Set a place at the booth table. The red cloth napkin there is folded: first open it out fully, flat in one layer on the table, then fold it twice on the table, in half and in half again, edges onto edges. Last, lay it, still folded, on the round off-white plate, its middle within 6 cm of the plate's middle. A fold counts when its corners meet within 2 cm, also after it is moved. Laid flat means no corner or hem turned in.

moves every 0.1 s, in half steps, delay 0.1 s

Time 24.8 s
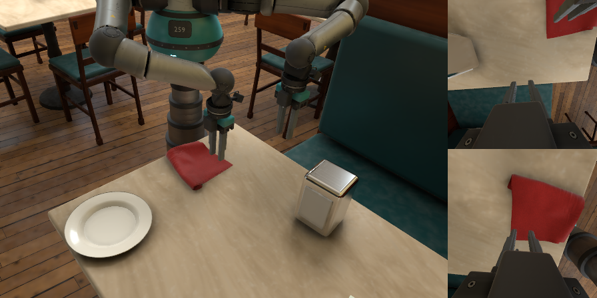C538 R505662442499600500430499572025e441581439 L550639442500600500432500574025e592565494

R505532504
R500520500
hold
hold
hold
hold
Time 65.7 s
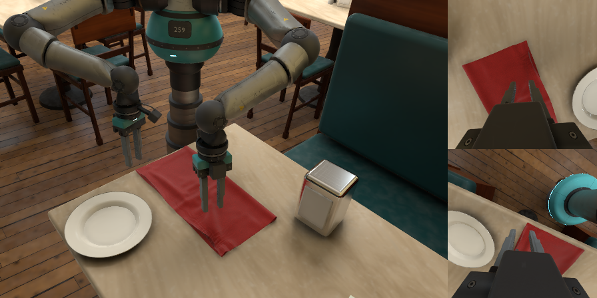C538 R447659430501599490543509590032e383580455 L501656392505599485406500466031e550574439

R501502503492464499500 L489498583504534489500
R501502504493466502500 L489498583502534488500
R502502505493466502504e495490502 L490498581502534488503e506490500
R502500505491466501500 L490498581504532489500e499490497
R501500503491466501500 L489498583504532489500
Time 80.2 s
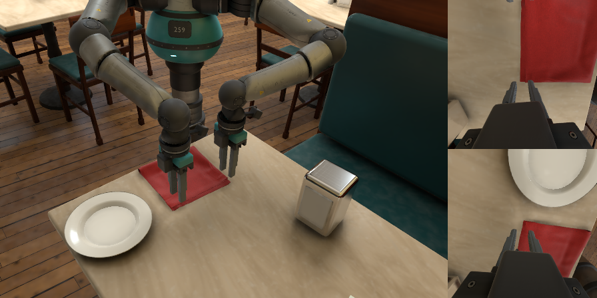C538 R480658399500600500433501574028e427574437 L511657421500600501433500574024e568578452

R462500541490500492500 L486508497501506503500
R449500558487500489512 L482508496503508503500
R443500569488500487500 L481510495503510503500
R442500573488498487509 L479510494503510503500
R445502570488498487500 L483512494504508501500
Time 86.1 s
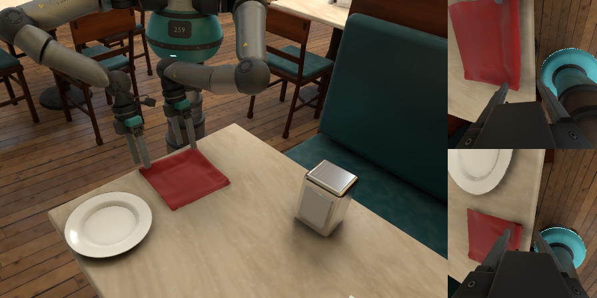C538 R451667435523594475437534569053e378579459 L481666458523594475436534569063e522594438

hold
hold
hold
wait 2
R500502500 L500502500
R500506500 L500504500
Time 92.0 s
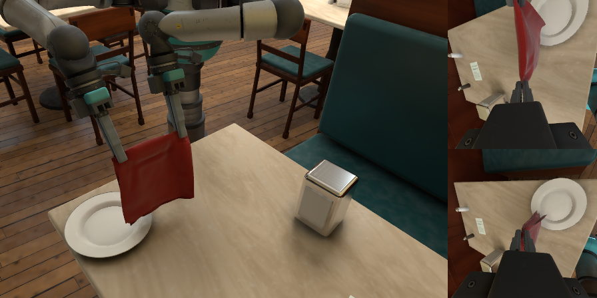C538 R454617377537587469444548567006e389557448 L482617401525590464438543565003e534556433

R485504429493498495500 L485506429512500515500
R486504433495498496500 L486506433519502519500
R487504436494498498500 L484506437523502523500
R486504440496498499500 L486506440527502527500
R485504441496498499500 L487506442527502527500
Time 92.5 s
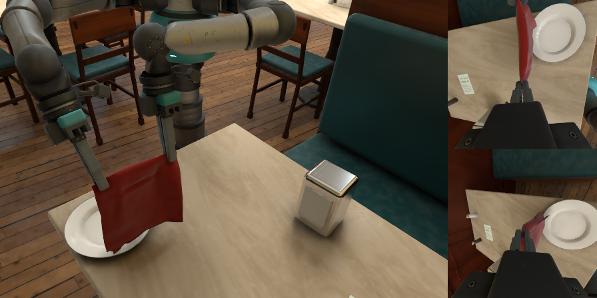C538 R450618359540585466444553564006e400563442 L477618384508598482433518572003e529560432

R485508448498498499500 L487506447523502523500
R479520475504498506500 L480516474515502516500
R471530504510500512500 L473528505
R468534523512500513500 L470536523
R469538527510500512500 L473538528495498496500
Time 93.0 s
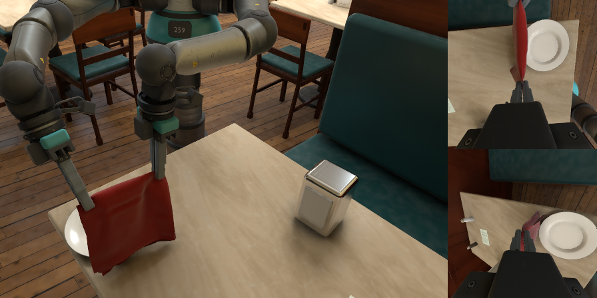C538 R444624355536589471440546566006e410566439 L471624380496600495433501574003e522565431

R468544531509502510500 L471544532489498490500
R466550535508504507500 L467550537483498483500
R463552538507502505500 L462552540481498481500
R463552538507502505500 L463554538480498480500
R462556540506502506500 L463554538483498483500
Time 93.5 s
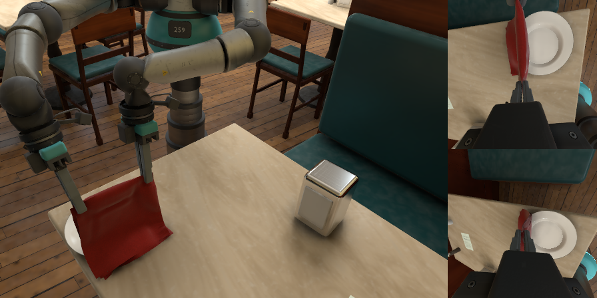C538 R435637365530593477438537570007e400570443 L463637389510597479433522571003e517570431

R462556540506502506500 L462554541487500489500
R462556541508500507500 L461556543495500496500
R460556541510500508500 L459558543503500503500
R459558543512500509500 L459556543508500507500
R459558543511498510500 L461554543509502510500
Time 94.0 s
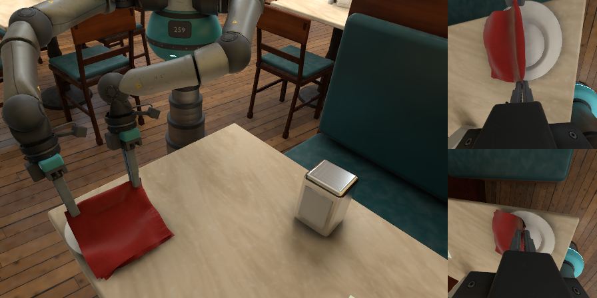C538 R425652376523596485437527573007e392575447 L452652401513596476433526570003e508579434

R463548538509498510500 L465548538507502509500
R472538530506500506500 L470540532506500506500
R477532523507500505500 L476530525506500506500e481516506
R481526519505500504500 L482524519506500506500e490506503
R492512510503500503500 L490514509e495506502
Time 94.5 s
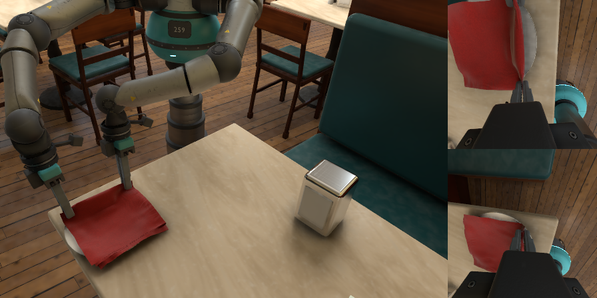C538 R417662384517598491435518574007e389578450 L445662409507598482432518571003e504585436

hold
R497502501
R498502499
hold
hold
hold
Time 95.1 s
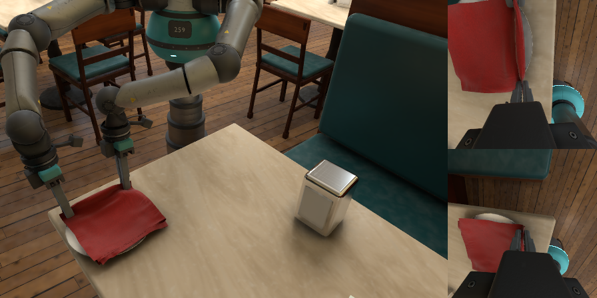C538 R417663385517598492435517574007e389578450 L444663409506598483432517571003e504585436

R497498503 L497498503500502500510
R495496507500500500513 L494496504501500498518
R493498508e490488505 L493496508
R491498507500500500514 L493498508500500500513
R491498507 L492498510
R490500511 L490500511
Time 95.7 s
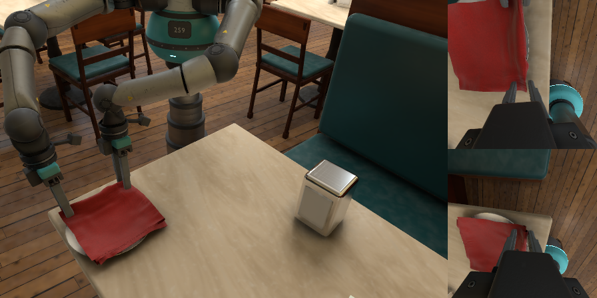C538 R415662386516598492435517574026e387576451 L443662411507598483432517572026e502585436

R483500517 L483500517
R477498523 L477498523
R473494528 L473494528
R473488528 L473488528
R477482517 L484482526
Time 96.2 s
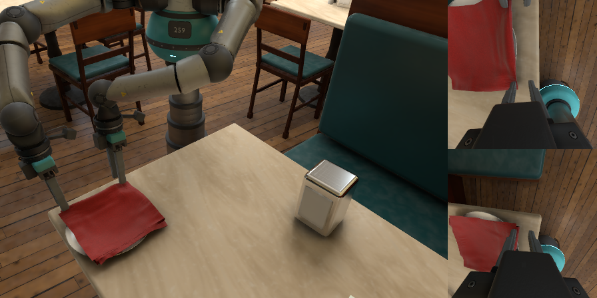C538 R410661392517598492435517574026e380574457 L437661417507598483432517572026e498586438

R480478503499500502505 L500474523502500501500
R483470483497500508500 L523460525506500502500
R482464466496500516511 L542448532509500503500
R492472450495500526500 L561452532513500505500
R502484441493502531509 L573464528515500505500e588480485
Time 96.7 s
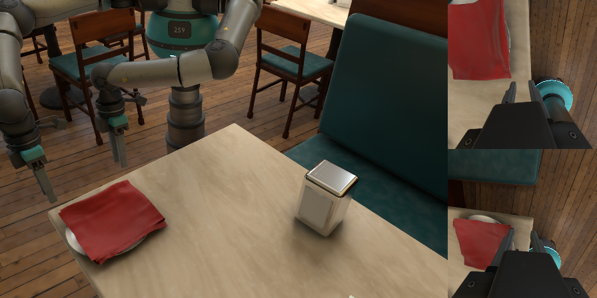C538 R404654389509599490433513573040e382570454 L442651425505599487432513573026e509582434

R509494435492502533500 L582472525517500506500
R512496436491502531506 L585472524515500505500
R519504441491502524500 L590476526511500504500
R521510448491500520505 L595480526508502503500
R527514454491500514500 L597484524
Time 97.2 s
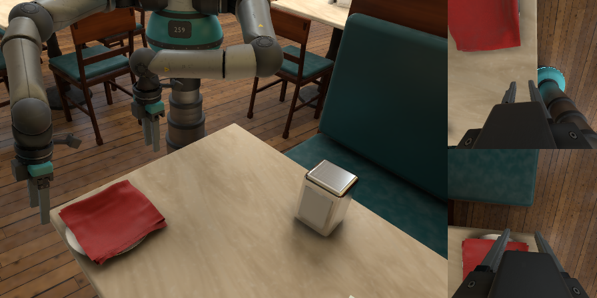C538 R407653372482597483433500574059e401572442 L465644431499600499432501573026e536578435

R528516457490500509504 L596484524503500499500
R527518461491500507500 L590486522
R526516465493500508500 L584488520e580478537
R521512471495500507500 L567490516e562480533
R516508480496500505500 L545494512
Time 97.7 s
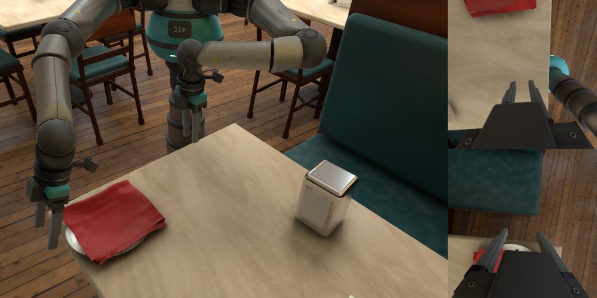C538 R415657362474594477433499574063e419579438 L489640436499600500432500574026e559574443

R506504489 L521498506
hold
R498500499498500499500
R500500500
hold
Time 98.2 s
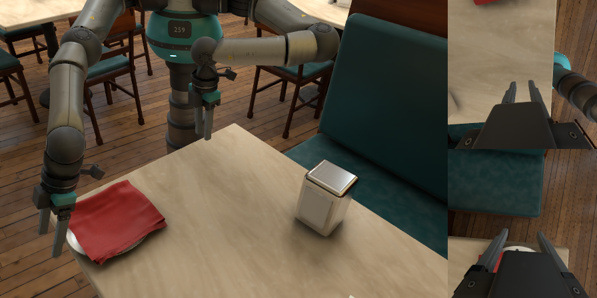C538 R416658360472593475433500574063e422580438 L494639438500600500432499574026e561574445

R502502501 L501500496
R502510501 L509500486
R503522503 L520500473
R508532503 L533500457
R511536504 L539500444
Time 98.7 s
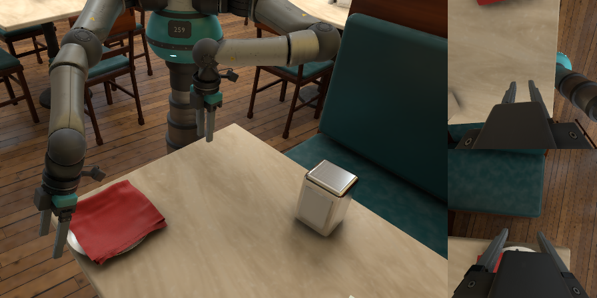C538 R416661360472593475433500574063e426583439 L496639433500600501432499574026e564573447

R516530510 L541500438
R518518515 L541500438498500499500
R519508519 L540502436
R522502521 L538504435
R525500524 L534504434
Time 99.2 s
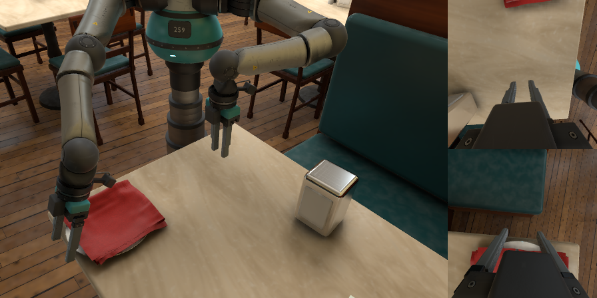C538 R421667364472593475433500574063e421583439 L507640417500600500432499574026e567572449

R528500529 L529506432
R538500537 L523506430
R543500541 L519508428
R546502542 L511510428e463498472
R548502543 L507512426
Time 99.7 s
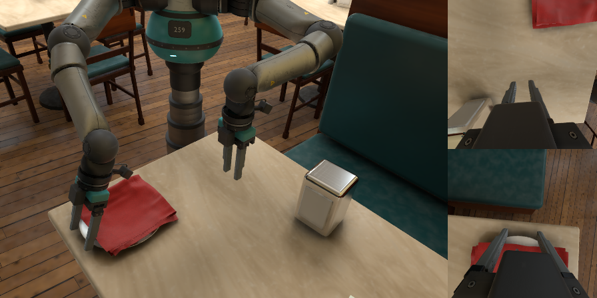C538 R430666372472593474433500574064e415578439 L513641398499600501432499574026e560573444

R548502543 L504512425
R546502542 L504512429
R548502545 L504510442
R548500545 L502508458
R546500542 L502504477
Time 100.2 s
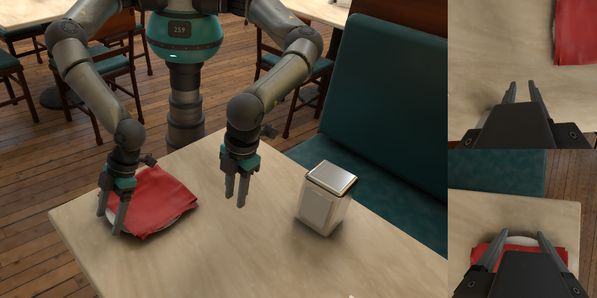C538 R442667383472593474433500574064e416576438 L514644380499600501432499574026e547574437

R546500542
R543500541
R541502538
R535502532
R530502528e523496495
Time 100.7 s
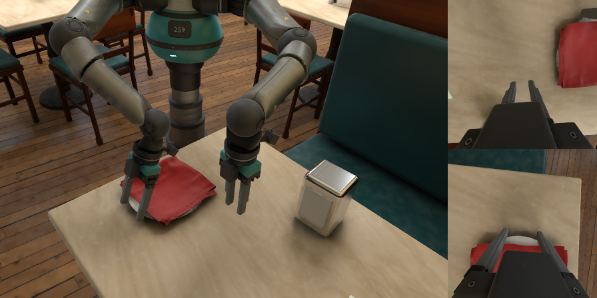C538 R454666394472593475433500574064e420575437 L514644378499600501432499574026e546574437

R525502524e516496497
R524502521
R522502521 L500500500
R519502518
R513502511
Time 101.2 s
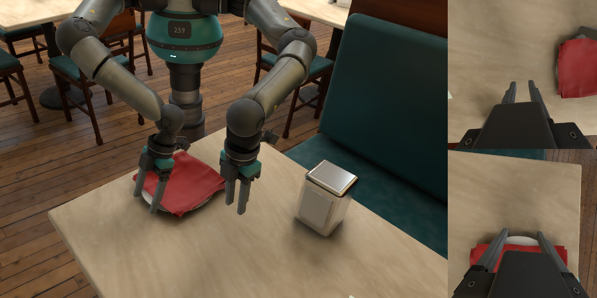C538 R460667399472593474433500574064e423575437 L514644378499600500432499574026e547575437

hold
hold
hold
R491494490503500499500
R481484481506500496500
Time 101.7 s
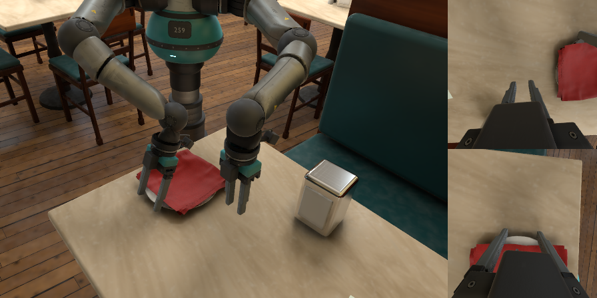C538 R461667400473593475433500574064e423575437 L514644378499600500432499574026e546575437

R475464470508500490500
R477450470512500485495
R489444471518500481500
R500444470520500480481
R507452469520500480500
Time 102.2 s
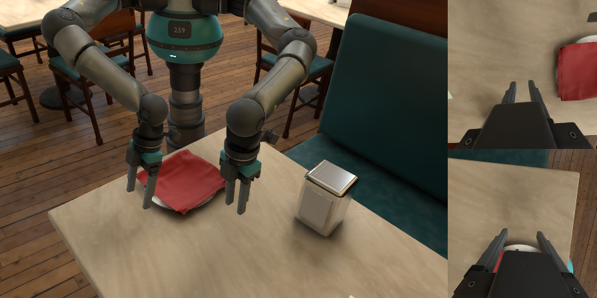C538 R456655393485598486433500574063e414569438 L514644378499600500432499574026e546575437

R513464471517498483472
R513474475514498484500
R514478478511500487500
R507488488507500492500
hold
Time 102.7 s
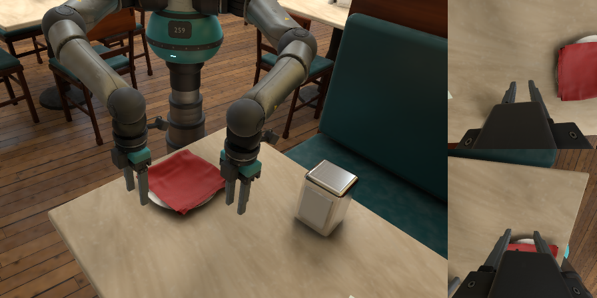C538 R459647386500600499433500574039e418569437 L514644378499600500432499574026e546575437

R500500500
hold
hold
hold
R509504503500492500500
R521508507500482500503
